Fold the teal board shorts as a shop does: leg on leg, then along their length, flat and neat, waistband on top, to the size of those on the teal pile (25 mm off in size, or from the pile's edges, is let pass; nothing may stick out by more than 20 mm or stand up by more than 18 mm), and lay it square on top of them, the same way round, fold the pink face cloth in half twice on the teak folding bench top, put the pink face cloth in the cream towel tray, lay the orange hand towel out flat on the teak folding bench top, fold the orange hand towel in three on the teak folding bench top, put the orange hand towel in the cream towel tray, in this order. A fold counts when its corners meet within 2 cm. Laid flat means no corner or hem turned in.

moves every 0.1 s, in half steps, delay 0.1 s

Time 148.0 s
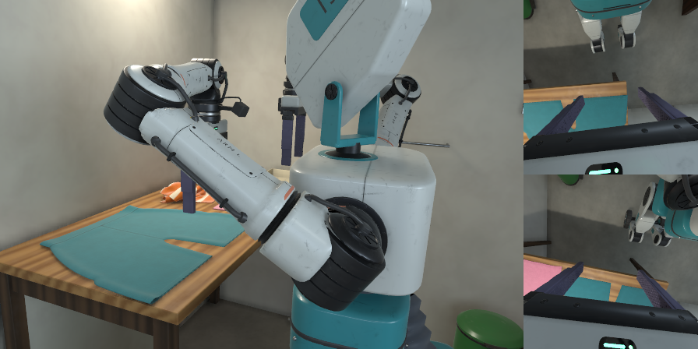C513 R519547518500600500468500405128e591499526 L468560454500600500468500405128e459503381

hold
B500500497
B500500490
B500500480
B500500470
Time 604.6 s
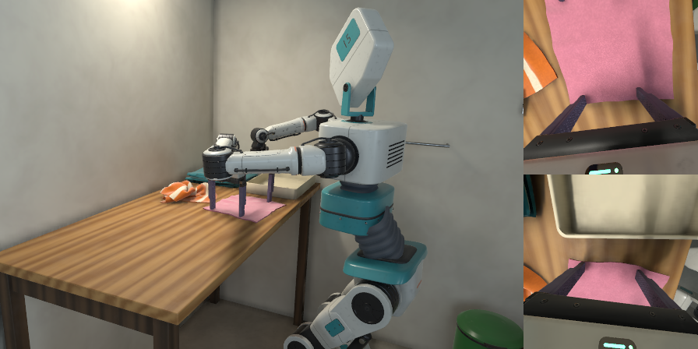C513 R494616651497600495587500450120e565534680 L468616604501600507587502451120e467552524

hold
R501500502 L498504496
R501492502 L498496496
R500482500 L497484497
R500472500502498499493 L497474499501498502495
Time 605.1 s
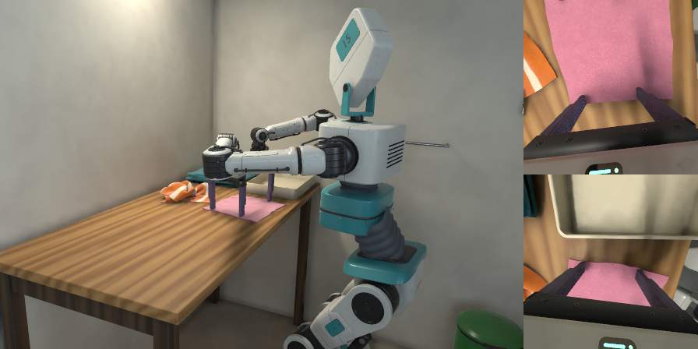C513 R494616651498600495587499450120e565534680 L468616604501600507587502451120e467552524

R503472497502488499495 L499474503500490500500
R506480493500478500488 L498480505501480497488
R510484489501472502500 L495484509500472496500
R514486483503468501488 L492484512500470496493
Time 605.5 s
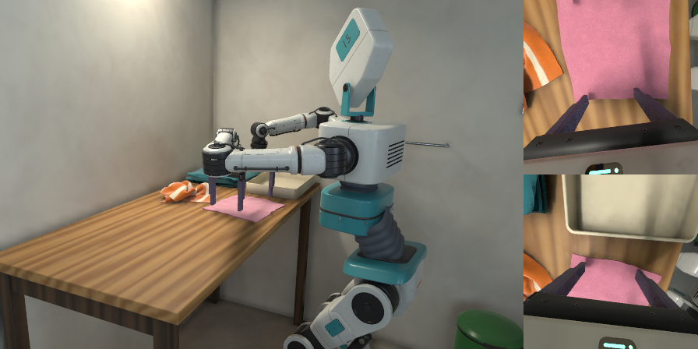C513 R495610650498600495591500458113e565531680 L467610604501600507591502458108e467550524

R518488477503468501500 L490486517501470497500
R523490473500468500494 L489490520499468498494
R526490469500468500500 L488492523498468496500
R527490466502470499493 L487492525500470496493
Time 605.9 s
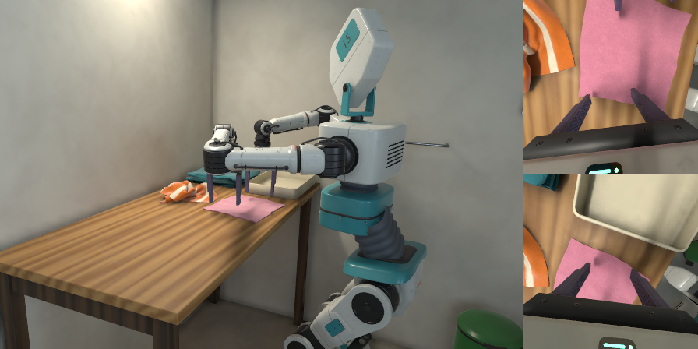C513 R499607645498600496598501482095e567529681 L465607607502600507598499481095e467549528

R524492465503470501500 L486494523501470497500
R522496464501468502494 L489496524501468497493
R520498465500468500500 L490496526501468497500
R517498469500468500494 L491498526501470497494
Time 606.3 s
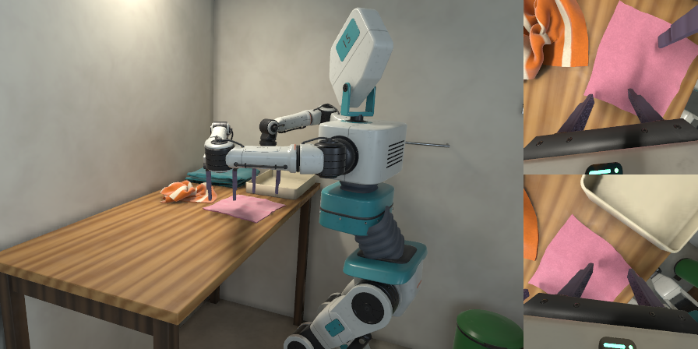C513 R504605638498600497600502506082e567528681 L462606613503600508600496506081e468548533

R513498470500468500500 L493500523499470498500
R509500470502470499494 L494500522499468498495
R509502470502468499500 L495500524499468498500
R507502471502468499494 L495502524497470499494
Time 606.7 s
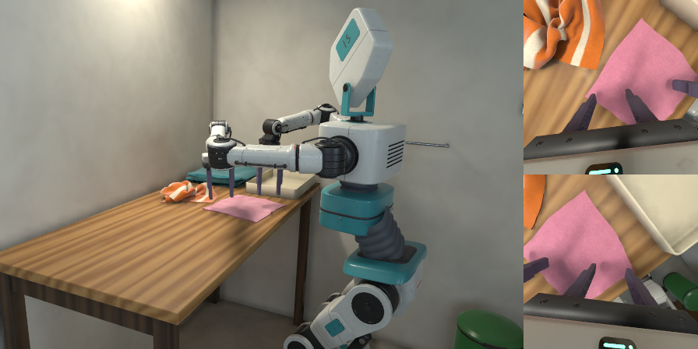C513 R507605632498600498596502528070e566528679 L461605618504600508596494527070e469548539

R505504472500470500500 L498502525497470499500
R505504472500470500494 L497504523497468499494
R504504470502468499500 L498504525497468499500
R502504471502468499494 L499504527497470499494
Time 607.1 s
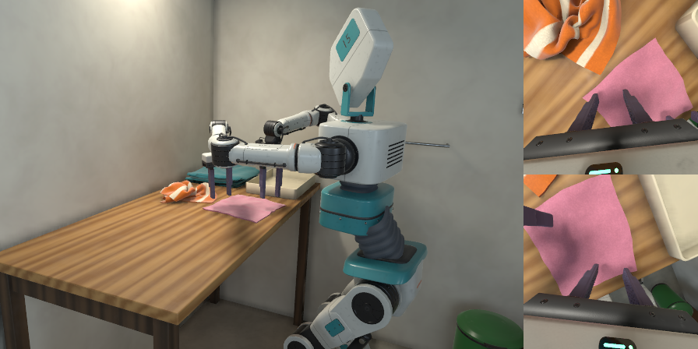C513 R508606624499600499585501553058e563528677 L460606624503600507585494552058e471547545

R502506471500468500500 L500506526498470501500
R502508469500468500495 L501508528498468501495
R499510468501470502500 L501510528497468499500
R498510470503472501496 L503510527497470499496
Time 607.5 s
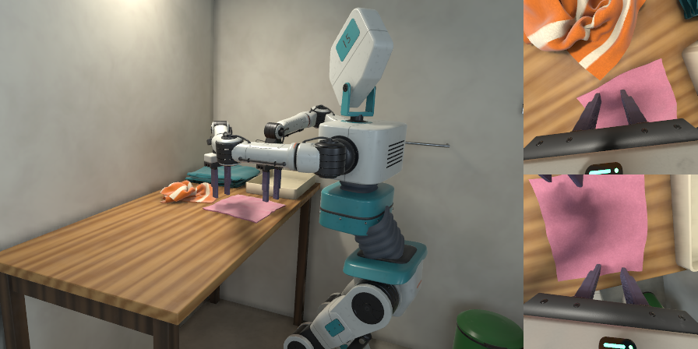C513 R509607618500600499569501572047e558529673 L460607630502600506570495571047e474547553

R498508475502476499500 L503508523499476498500
R496506480500480500500 L502506519500482500500
R496506486500486500500 L500506515500486500500
R499504492500492500500 L500504511500490500500
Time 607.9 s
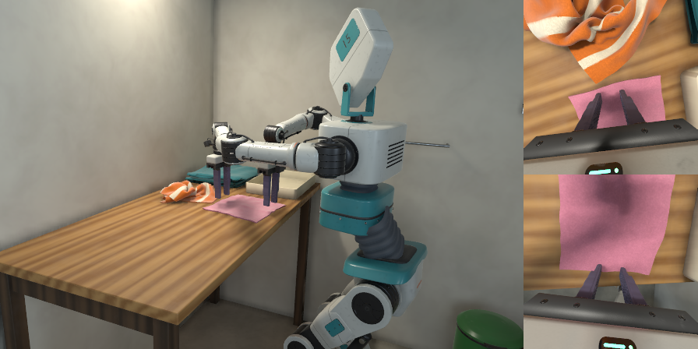C513 R508609612500600501554500584043e555530670 L460609635503600504555495584043e477548559

R500502496500496500500
hold
R500500500
hold
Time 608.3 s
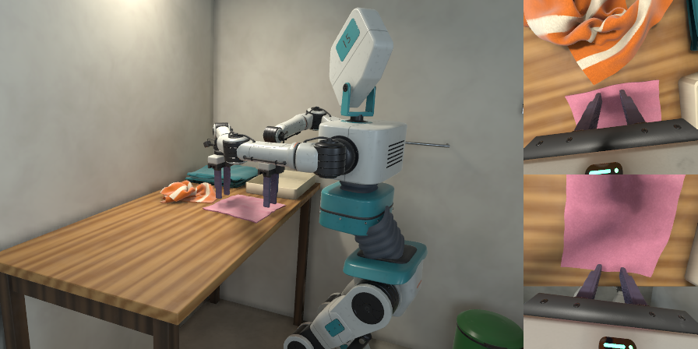C513 R508609611500600501550500586043e554531669 L461610636502600504551495586043e478548561

hold
R500502500 L501502502498500501500
R499504498 L500504504
R500508496 L501506508496500502500
R500512496 L501508508495500502500
